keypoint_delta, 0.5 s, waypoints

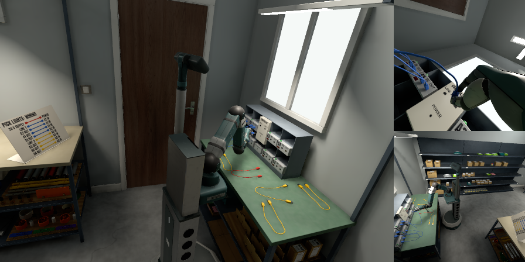R 499 674 1543, 72 21 66, -10 -91 40, 2, tips 14 33 124, 16 55 126, 6 44 64. Base. Camera 918, 4 41 91, 100 -10 0

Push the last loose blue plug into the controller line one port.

R534514526458427551460433531t502517495i503483493m500499500 B500500500
